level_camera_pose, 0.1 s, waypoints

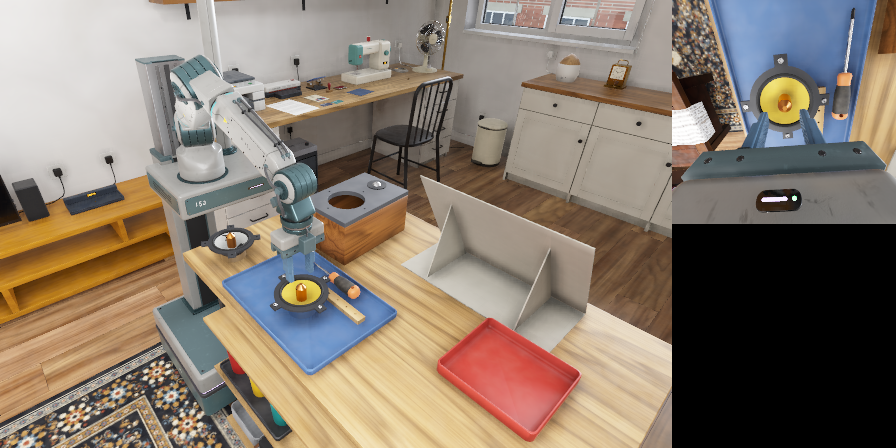R -83 595 747, 0 100 1, 76 0 65, 44. Base. Camera 718, 0 53 85, 100 0 0
R479649437500600501576500565044 B500500500

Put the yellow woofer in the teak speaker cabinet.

R479652437500600501576500564044
